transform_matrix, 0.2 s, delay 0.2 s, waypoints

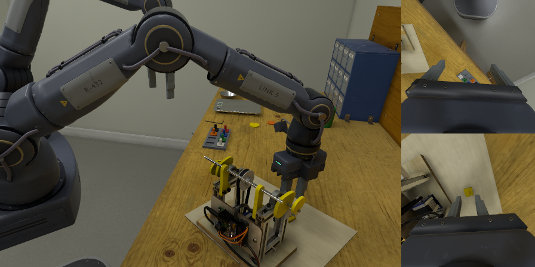R 578 -464 888, 0 0 -100, 99 -16 0, 32. L 443 -54 1062, 0 0 -100, 0 100 0, 110. Camera 112 -786 1308, 49 75 -44, 84 -54 1
right matrix: 0.162 0.987 -0.004 0.578 0.987 -0.162 0.001 -0.464 0.000 -0.004 -1.000 0.888; gripper: 0.032
left matrix: -1.000 0.000 -0.002 0.443 0.000 1.000 0.002 -0.054 0.002 0.002 -1.000 1.062; gripper: 0.110

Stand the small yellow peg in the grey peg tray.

right matrix: 0.160 0.987 -0.002 0.579 0.987 -0.160 0.001 -0.464 0.001 -0.002 -1.000 0.886
left matrix: -1.000 0.000 -0.001 0.443 0.000 1.000 0.001 -0.053 0.001 0.001 -1.000 1.062
